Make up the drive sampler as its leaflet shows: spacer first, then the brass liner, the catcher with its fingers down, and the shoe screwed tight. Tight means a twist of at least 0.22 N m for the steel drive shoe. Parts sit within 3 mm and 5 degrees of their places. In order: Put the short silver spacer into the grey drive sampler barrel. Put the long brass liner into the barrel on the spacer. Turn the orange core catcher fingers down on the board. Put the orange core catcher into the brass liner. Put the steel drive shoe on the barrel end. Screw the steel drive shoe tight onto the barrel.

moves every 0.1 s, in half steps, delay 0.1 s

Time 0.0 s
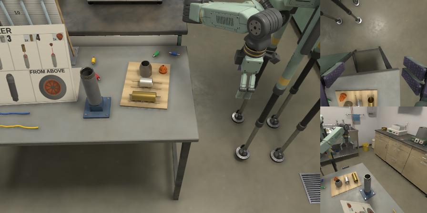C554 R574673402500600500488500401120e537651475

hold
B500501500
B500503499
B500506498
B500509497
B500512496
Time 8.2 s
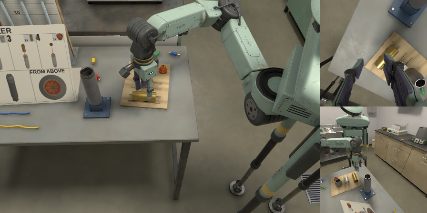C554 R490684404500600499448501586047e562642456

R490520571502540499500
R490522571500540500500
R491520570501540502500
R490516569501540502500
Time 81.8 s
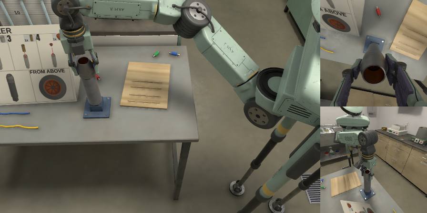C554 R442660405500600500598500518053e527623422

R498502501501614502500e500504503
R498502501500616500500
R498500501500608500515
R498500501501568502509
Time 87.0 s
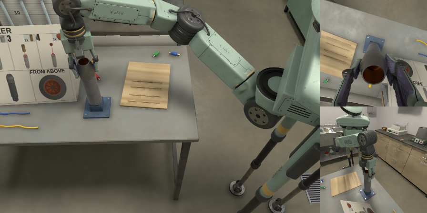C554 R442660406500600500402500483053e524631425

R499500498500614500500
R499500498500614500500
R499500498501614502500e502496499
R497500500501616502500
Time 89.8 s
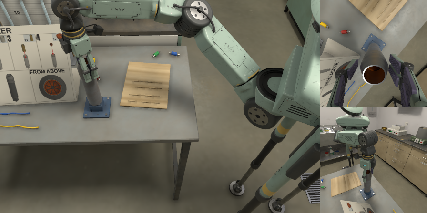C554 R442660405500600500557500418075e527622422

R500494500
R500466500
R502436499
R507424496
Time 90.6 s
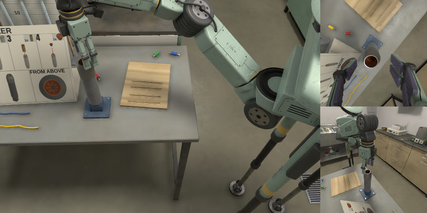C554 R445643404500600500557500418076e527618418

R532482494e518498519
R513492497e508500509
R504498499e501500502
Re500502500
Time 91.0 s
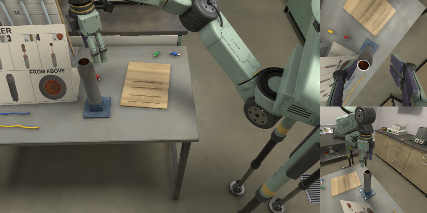C554 R452639403500600500557500418076e531617422

R500502500500500500500
hold
hold
hold
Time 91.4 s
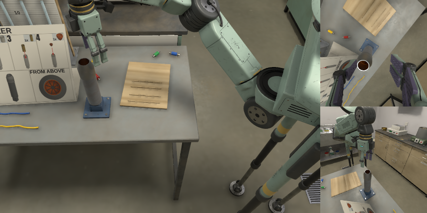C554 R452639403500600500557500418076e531617422

hold
hold
hold
hold
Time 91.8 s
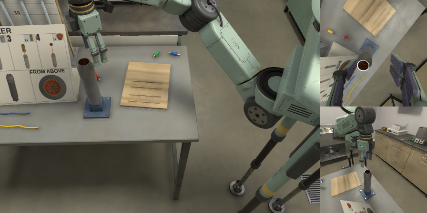C554 R452639403500600500557500418076e531617422

hold
hold
hold
hold
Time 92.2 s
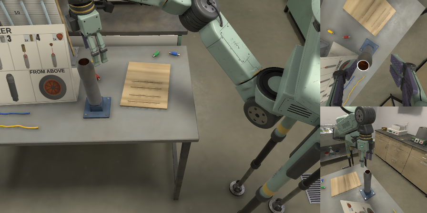C554 R452639403500600500557500418076e531617422

done
